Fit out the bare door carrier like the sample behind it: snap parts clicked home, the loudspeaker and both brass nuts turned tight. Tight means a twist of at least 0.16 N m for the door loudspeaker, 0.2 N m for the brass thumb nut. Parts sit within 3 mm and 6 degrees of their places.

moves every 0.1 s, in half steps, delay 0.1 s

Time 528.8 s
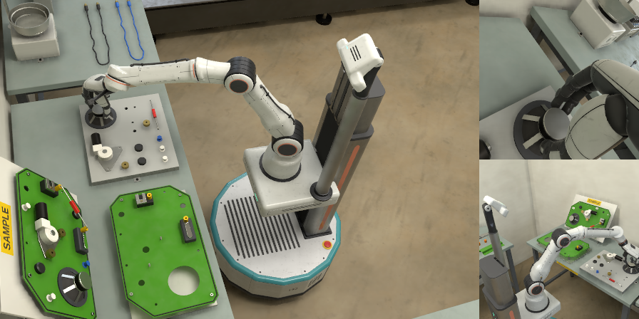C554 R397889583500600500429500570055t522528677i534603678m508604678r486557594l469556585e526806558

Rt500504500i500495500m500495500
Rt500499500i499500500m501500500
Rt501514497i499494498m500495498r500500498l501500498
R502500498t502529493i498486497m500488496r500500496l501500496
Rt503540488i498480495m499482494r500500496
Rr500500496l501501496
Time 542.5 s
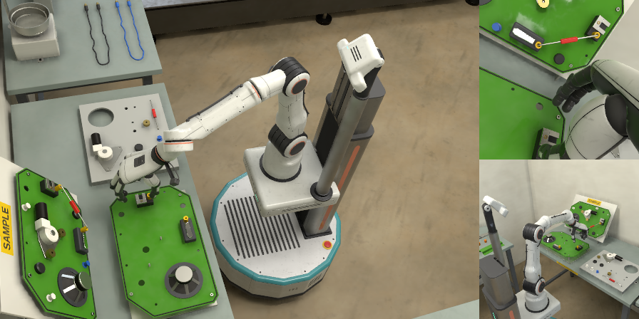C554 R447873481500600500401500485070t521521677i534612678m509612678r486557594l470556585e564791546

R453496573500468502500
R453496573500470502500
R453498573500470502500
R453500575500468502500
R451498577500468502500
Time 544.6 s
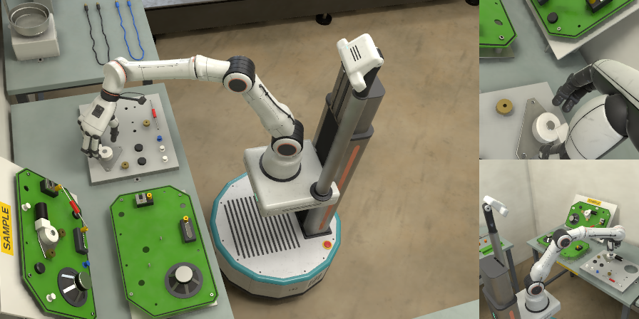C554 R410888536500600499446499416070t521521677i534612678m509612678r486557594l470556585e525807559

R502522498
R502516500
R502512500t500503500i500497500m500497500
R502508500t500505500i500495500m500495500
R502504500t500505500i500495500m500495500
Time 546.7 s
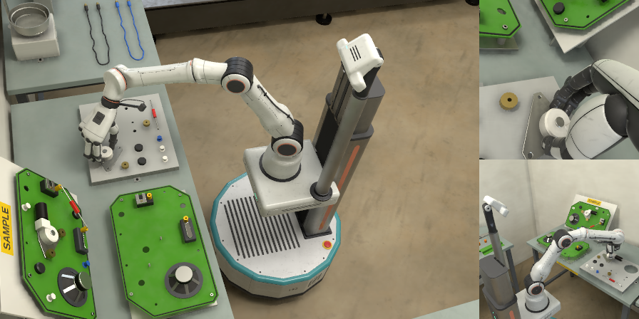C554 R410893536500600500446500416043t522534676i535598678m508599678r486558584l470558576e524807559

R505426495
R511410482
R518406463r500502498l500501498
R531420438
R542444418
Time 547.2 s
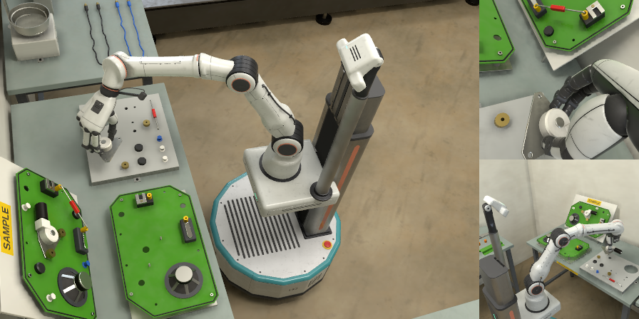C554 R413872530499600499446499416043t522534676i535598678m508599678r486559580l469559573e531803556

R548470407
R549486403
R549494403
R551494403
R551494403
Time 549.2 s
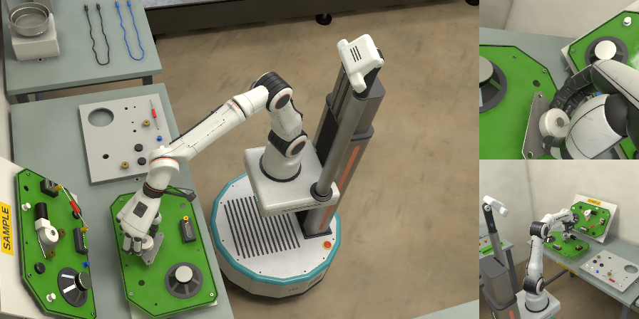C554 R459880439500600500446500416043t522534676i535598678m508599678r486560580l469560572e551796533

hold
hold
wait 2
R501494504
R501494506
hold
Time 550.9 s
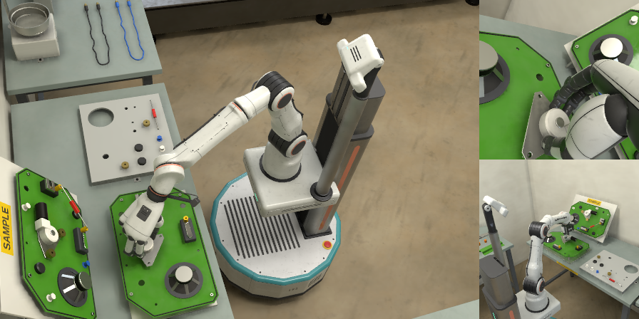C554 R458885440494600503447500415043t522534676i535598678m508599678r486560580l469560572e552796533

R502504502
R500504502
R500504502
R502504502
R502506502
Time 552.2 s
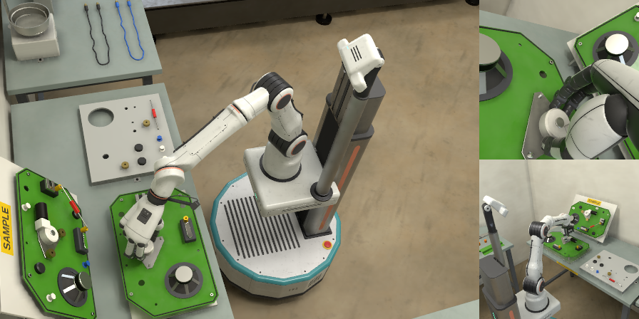C554 R458888440493600503447499415045t522532677i535598678m508599678r486560580l469560572e551796533

Rt500499500i500502500m500502500
Rt500498500i500503500m500503500
R502504502t500492499i499510500m500508499r500500504l501498504
R502500502t500488499i499515500m501510499r500498505l500498504
R502480502t500489500i498516500m501507500r500498510l501497508
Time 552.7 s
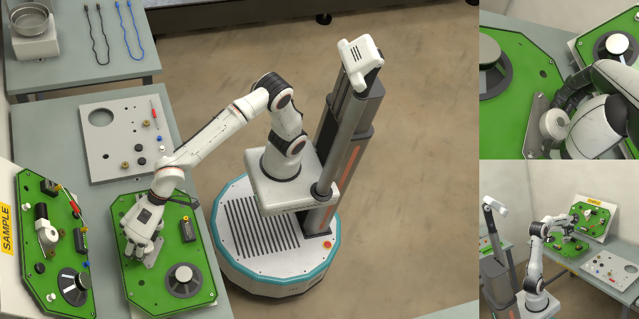C554 R458888440493600503447499415053t522528676i535602678m508604678r486560581l469559573e551796533

R502456502t500497500i498511500l500499505
R502440502t500502500i499500500r500499506l500500504
R501444504i501495501r500500503l500500502
R502466502t500502501r500500503l501500502
Ri500497500l501500502
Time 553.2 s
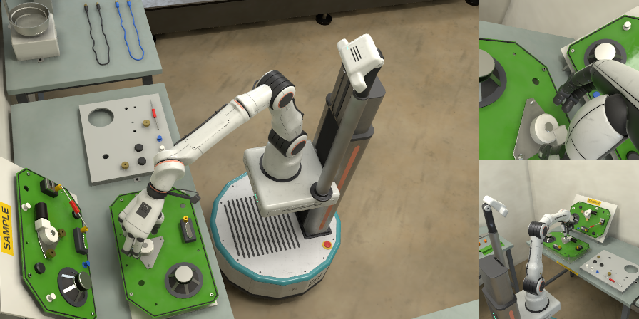C554 R459878440493600503447499415070t522521676i533614678m509611678r486557592l469557581e553795534

Rl501500502
Rl500499502
Rl500499501
Rt499496500i499506501m499493497
Rt500484501i496518502m498471482
Rt500473501i493524501m499454454
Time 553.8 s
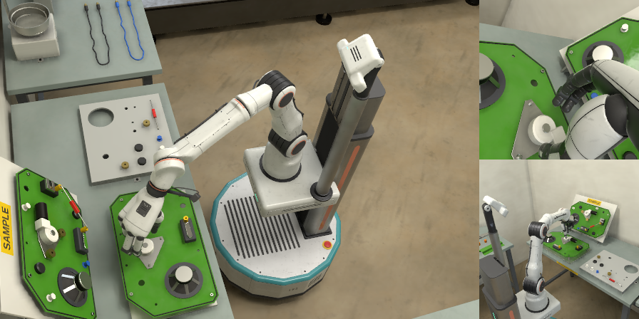C554 R459877440494600504447500415068t521521677i533613678m509609677r486557594l469556584e553795534

Rt501473499i492528497m501464443
Rt500479497i492518497m502483457
Ri496509497m501497477
Ri498502499m500500489
hold
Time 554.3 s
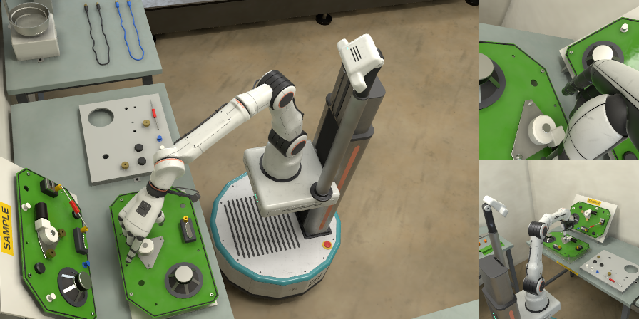C554 R459877440494600504447500415096t521486676i522646677m509562611r486557594l469556584e553795534

R501498504t500505501i499500500m500500498
R494492521500504500500t500512502i500494501
R486484544498510500500t500516501i500489500
R478480569498516500500t500513500i500488500
R471482586498522500500t500510499i500490499
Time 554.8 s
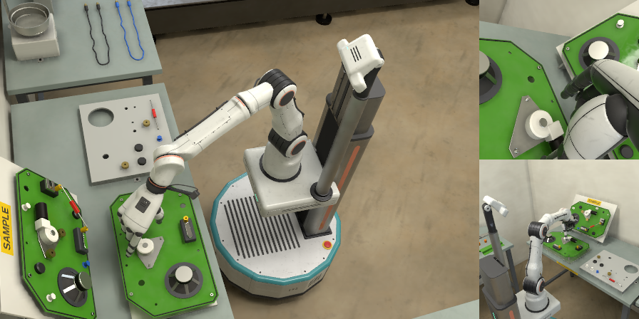C554 R456875446494600503443499418077t522499677i522634678m509562606r486557594l469556584e556793538

R470488594498528498500t500511500i500489500
R469492598500530498500t500513500i500488500
R469496598500530500500t500512500i500487500
R469498598500532500500t500510500i500488500
R467498600500534498500t500510500i500488500
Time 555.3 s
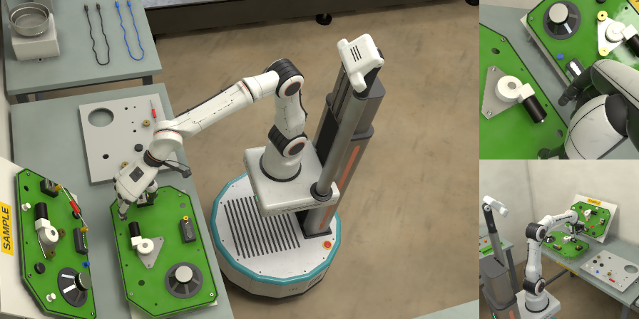C554 R449873468496600502425498433052t522516677i521617678m509562606r486557594l469556584e560791545

R467500598500534498500t500509500i500488500
R467500600500534500500t500509500i500488500
R467500598502532500500t500509500i500495500
R467498600502532498500t500503500
R467500598500532498500t501509498i501488498m500500498r500500498l501500499
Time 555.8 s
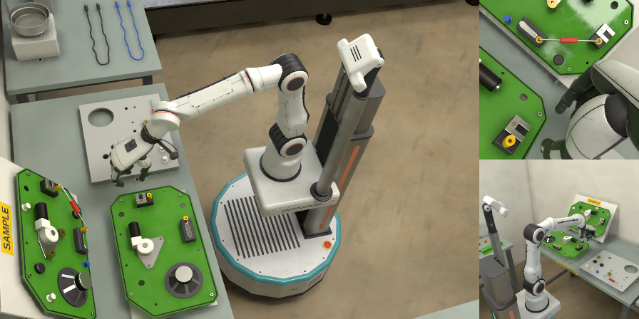C554 R440873495498600501408498460029t521531677i522600678m509562605r486557594l469556584e564790549

R467508598500532500500t500502500i500497500m500500501r500499500l501500500
R468518596502530500500t500507499i500494499m500500499r499500500
R472534581502526500500t499496501i499504501m500500501r500500501l500500501
R480550561502522500500t500499501
R487556540502516500500t500498501
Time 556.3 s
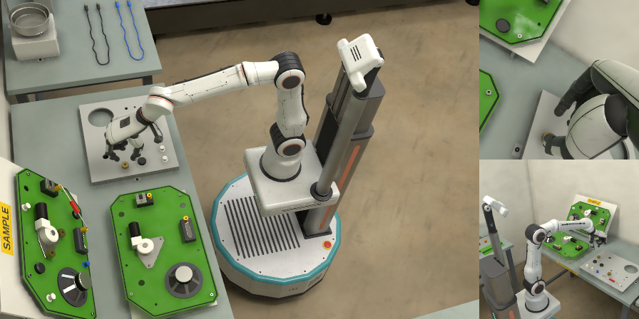C554 R430879521499600499401499489022t521536676i522596678m509562605r486557594l470556584e561791551

R495548517502508500500
R499528504502504500500
R502512500
hold
hold
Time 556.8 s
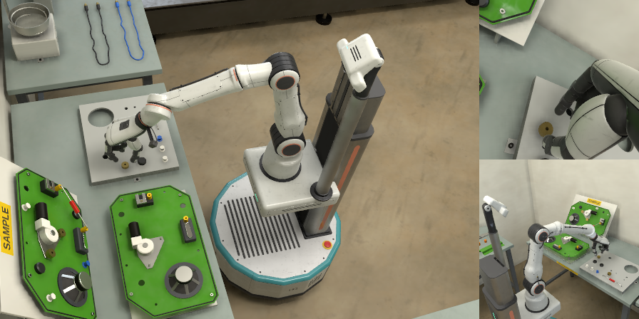C554 R429887525500600500400500495023t521535677i522597678m509562605r486557594l470556585e558791551

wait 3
R502498500
hold
hold
R500512500
R500524502
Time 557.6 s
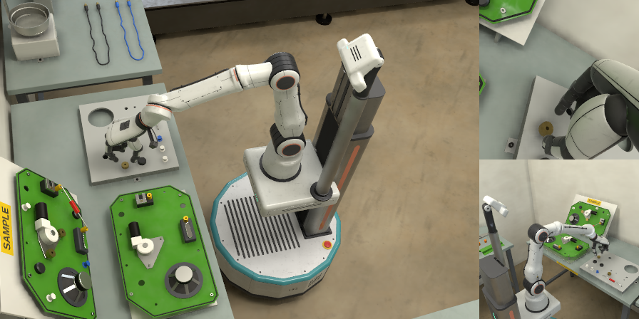C554 R429888525500600500400500495023t521535677i522597678m509562605r486557594l470556585e558791551

R502530502
R502526502
R502520500
R502514500
hold
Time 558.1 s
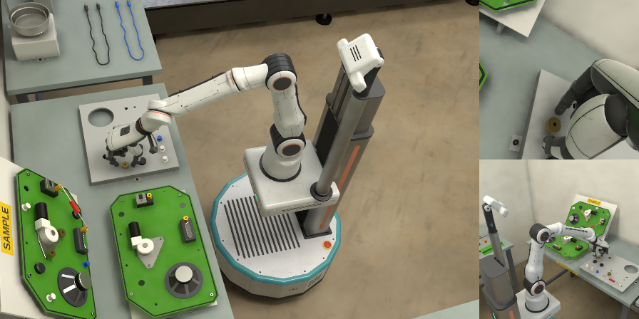C554 R429895525500600500400500495023t521535677i522597678m509562605r486557594l470556585e556792550

hold
hold
Rt500506500i500494500
R502500500
Rt500506500i500494500
Rt500505500i500494500
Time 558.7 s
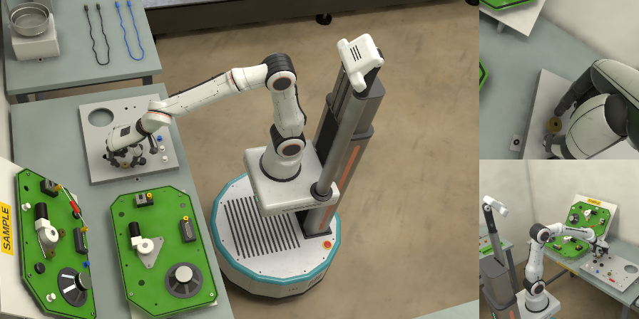C554 R429896525500600500400500495016t522540677i522593678m509562605r486557594l470556585e556792550

Rt500504500i500494500
Rt499505500i500493500
Rt500503499i500496499
R502500502t500508498i501491497m500500497r500500497l500500498
Rt501514496i502486495m500499495r500500496l501500496
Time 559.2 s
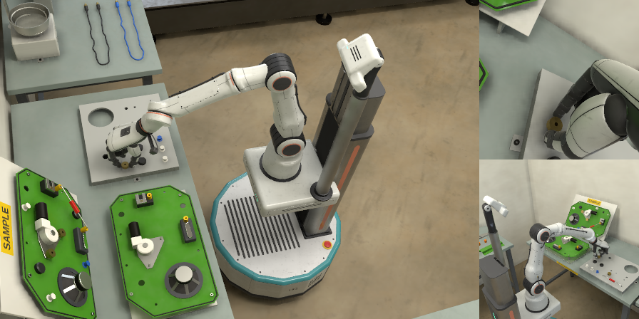C554 R429896525500600500400500495009t521544677i522588679m509562605r486557594l470556585e556792550

Rt502516495i503485495m500500495r500500496l501501496
Rt502517495m500500495r500500496l501501496
Ri502485495m500500495r500500496l501501496
Rm500500496r500501496
Rm500500496r499501496l500501497
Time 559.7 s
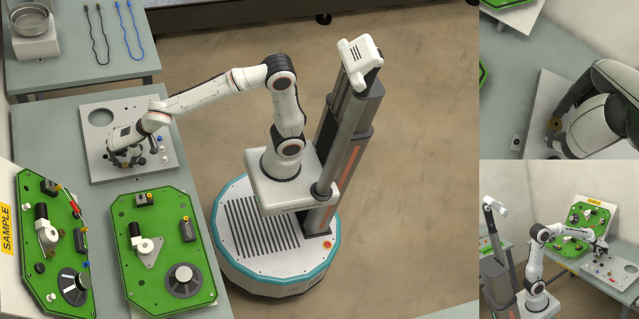C554 R429896525500600500400500495008t521545676i522586678m509562597r486557587l470557578e556792550

R500496500m500500496r499501496l500501497
R502482500m500500496r499501496l500501497
R502466500m500501496r500501497l500501497
R502450500500502502500
R505440495500504500500m500502498r500502498l500501499
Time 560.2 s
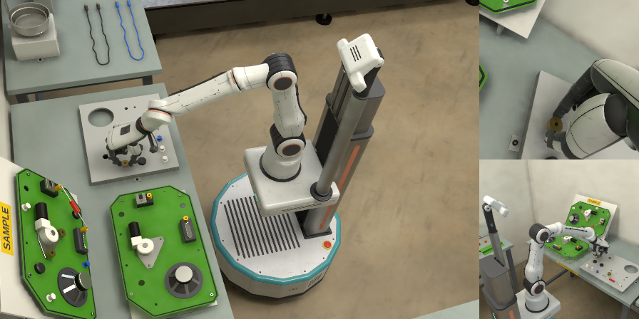C554 R429892525500600500400500495008t521545676i522586678m509562591r486558581l469558574e557792551

R516430474500508500500
R526424452500512500500
R538438431500516500500
R547462417500516498500
R552484407502516498500
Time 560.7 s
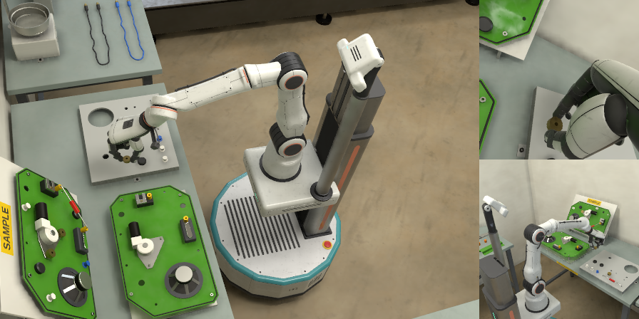C554 R434875515498600500400498505009t521545676i522586678m509564589r486560580l469559572e565790551

R552496407502518498500
R550500405500518498500
R548500407498518498500
R550500407498518498500
R552502407500518498500
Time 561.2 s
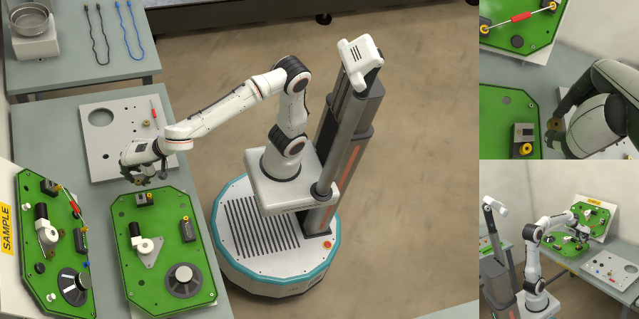C554 R449873488499600500403499524009t521545676i522586678m509564589r486560580l469559572e565791544

R552500407500516498500
R552502407498516498500
R552504407498516498500
R550510409500514498500
R545522416500512498500
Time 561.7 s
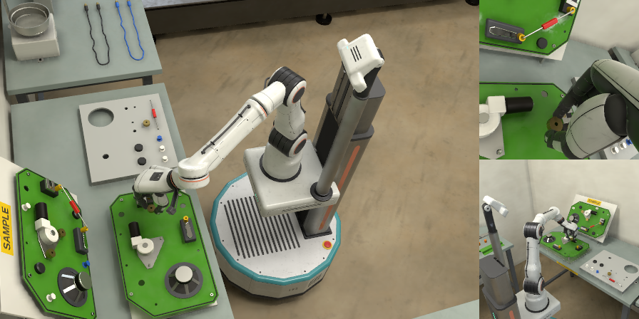C554 R461873465498600500408498538009t521545676i522586678m509564589r486560580l469559572e561793535

R538536429498512498500
R523542461
R508540487498502498500
R502524500
hold
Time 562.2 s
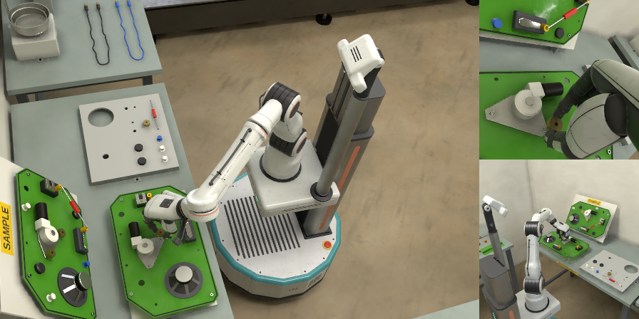C554 R469883450499600501411499546009t521545676i522586678m509564589r486560580l469559572e557797523

hold
hold
hold
R502502502
R500504502
R500506500
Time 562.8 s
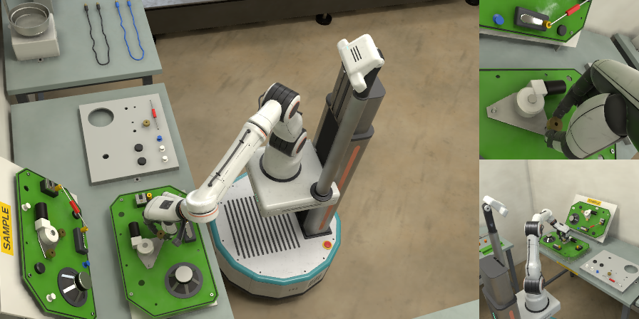C554 R469884450499600500411499546009t521545676i522586678m509564589r486560580l469559572e557797523

R500508502
R502510502
R502508502
R502508502
R502508502
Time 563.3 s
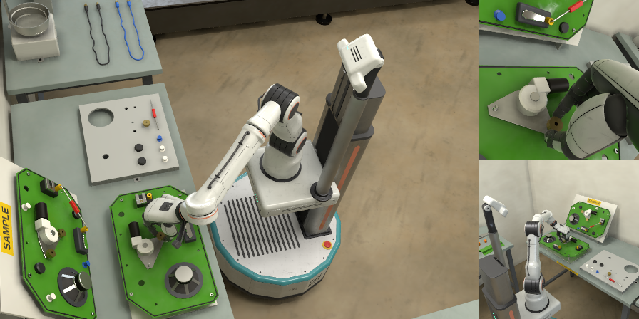C554 R469887449499600500411499546009t521545676i522586678m509564589r486560580l469559572e557798523

hold
hold
Rt501511497i502489497m500500501r500500501l500500501
Rt500500499i500500499m500500502r500499502l500499502
Rt499495500i500505500m500499504r500499503l501499503
Rt495496500i504503500r500499503
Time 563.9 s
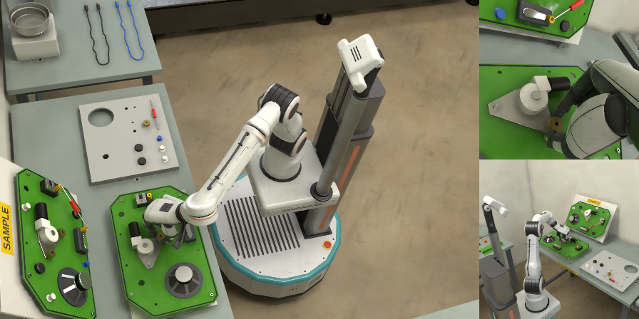C554 R469888450499600500411499546012t521543676i522589678m509564592r486559582l469559574e557798523

Rt489500500i511500500m500500503r500500503l501500502
R502498502t484506500i515494500m500500503l500500502
Rt486509500i514492500r500500502
Rt494509500i506492500m500500502r500499502l500499502
Rt503510499i498490498
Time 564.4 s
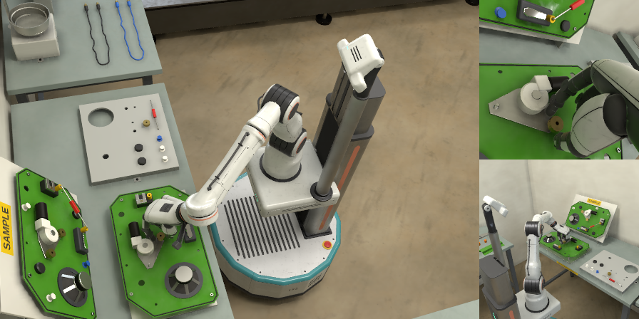C554 R469888449499600500411499546002t502549676i540583678m509564596r486558586l469558578e557798523

Rt509512499i493488497m500500502r500500501l501500501
Rt511508500r500500501
Rl501500501
Rt511507499i495492497r500500501
Rt511507498i494492496
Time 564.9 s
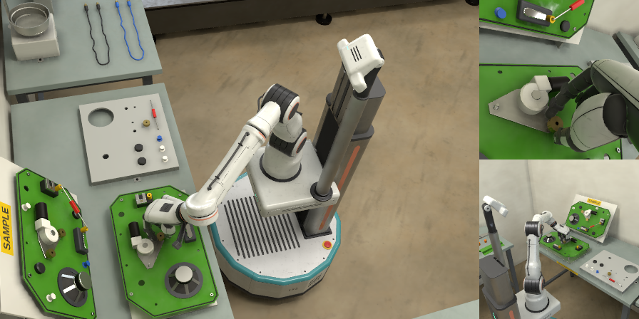C554 R469888450499600500411499546000t506551677i536581679m509564598r486558588l470558579e557798523

Rt512507497i493492496
Rt513509497i493491496m500500501
Rt513510497i494490496
Rt512511497i495489496
Rt510512496i496488496
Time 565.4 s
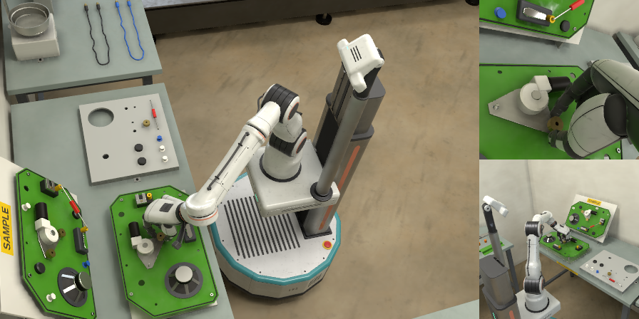C554 R469888450499600500411499546008t516546677i527586679m509564599r486558588l470558579e557798523

Rt504500499i496500499
Rt502498499i498502499r500500501
Rt501496500i500504500
Rt498497500i502502500
Rt491499500i508500500
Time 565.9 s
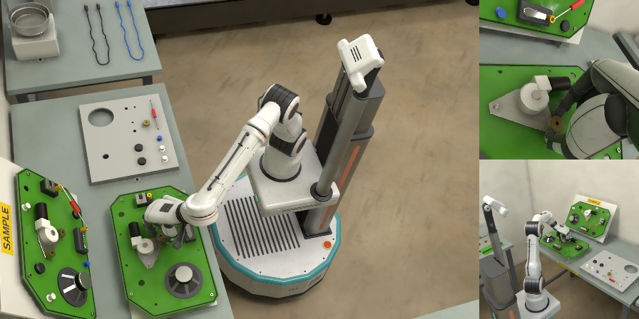C554 R469888449499600500411499546014t520541676i523591678m510564599r486558589l470558579e557798523

Rt486504500i514496500
Rt485508500i515492500
Rt490509500i509492500
Rt499510500i501491499
Rt507511499i495489497
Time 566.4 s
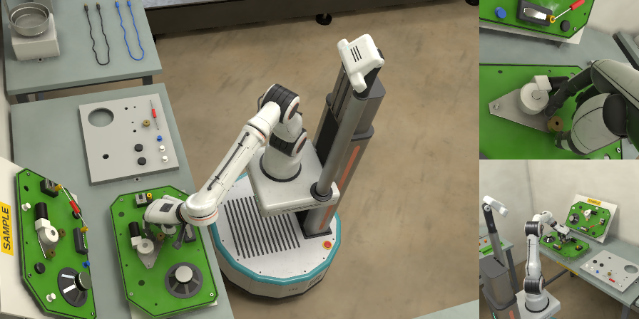C554 R469888449499600500411499546002t502549677i540582678m509564599r486558589l470558579e557798523

Rt510511498i494488496
Rt511507499i495492497
Ri495492497
Rt512506499i495493497
Rt512507498i494492496
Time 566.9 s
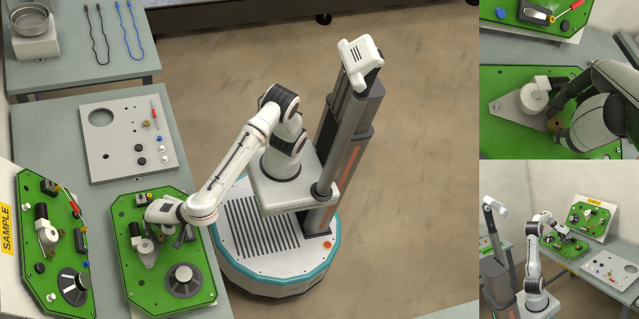C554 R469888450499600500411499546000t507551677i536581678m509564599r486558589l470558579e557798523

Rt513508497i493492496
Rt513509497i493491496
Rt513510497i494490496
Ri495488496
Rt509513496i497488496
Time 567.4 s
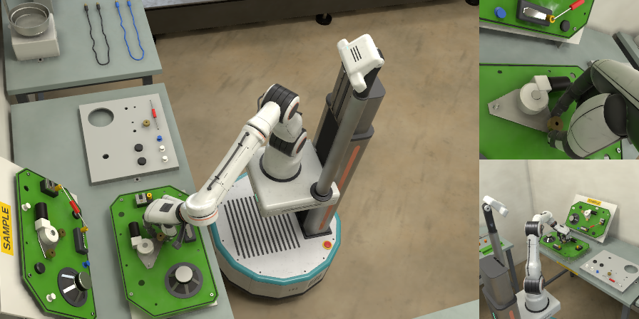C554 R469888450499600500411499546009t518545677i524587678m509564599r486558589l470558579e557798523

Rt503499500i498501500
Rt501496500i499504500
Rt500496500i501503500
Rt494498499i505501499
Rt487502500i512497500
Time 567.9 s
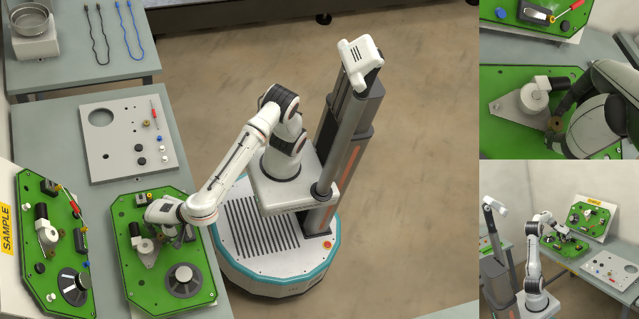C554 R469888449499600500411499546014t519541677i524591678m509564599r486558589l470558579e557798523

Rt484507500i515493500
Rt487508500i512492500
Rt496509499i504492499
Rt505511499i497490498
Rt510512499i494488497
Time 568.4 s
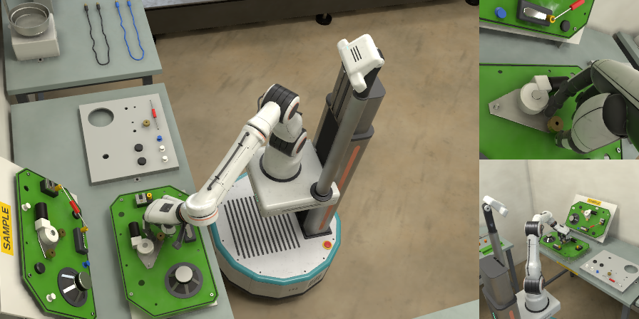C554 R469888449499600500411499546000t503551676i539581678m509564599r486558589l470558579e557798523

Rt511507500i495491498
Ri495492497
Rt511507499i495493497
Rt511507498i494492496
R502500502t512508497i493492496
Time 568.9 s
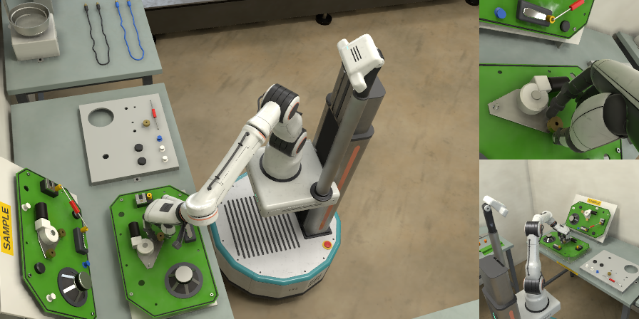C554 R469888450499600500411499546001t508550677i535582679m509564599r486558589l470558579e557798523

Rt513509497i493491496
Rt513510497i494490496
Rt512511496i495489496
Rt510512496i496488496
Rt504500499i497500499
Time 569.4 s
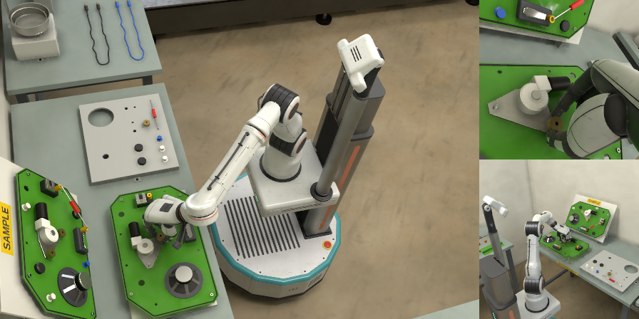C554 R469888450499600500411499546009t520545677i523587679m509564599r486558589l470558579e557798523

Rt501497500i499502500
Rt500496500i500504500
Rt497497500i504502500
Rt490500500i510499500
Rt484505500i514495500
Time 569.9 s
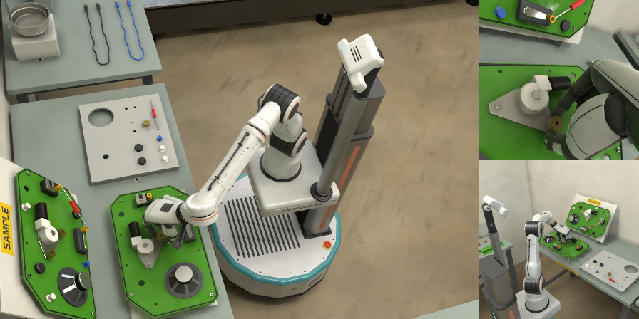C554 R469888450499600500411499546015t517541677i527591679m509564599r486558589l470558579e557798523

Rt485509500i514492500
Rt492509499i507492499
Rt502510499i500490498
Rt508511499i494488497
Rt510511499i494488497
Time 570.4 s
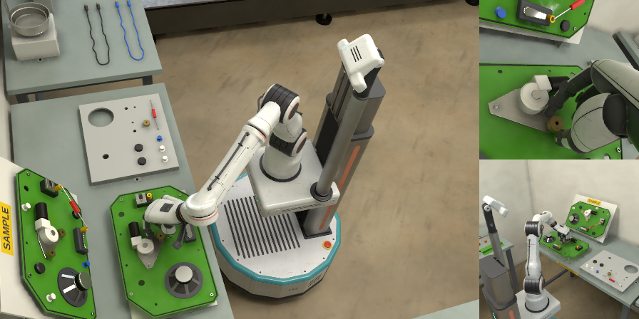C554 R469888450499600500411499546000t504552676i539579678m509564599r486558589l470558579e557798523

Rt510507500i495492498
Rt511506499i495493497
Rt512506498i494493496
Rt512507498i493492496
Rt512508497i493491496
